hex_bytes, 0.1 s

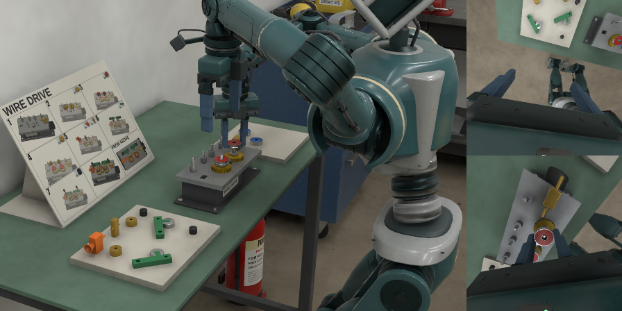R 19 689 1610, 0 100 0, 97 0 26, 36. L -11 471 1228, 0 100 0, 42 0 91, 110. Base. Camera 791, 1 41 91, 100 -3 0

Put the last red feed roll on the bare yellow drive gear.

8017FD816800800800FFF800800800800800800000800800800
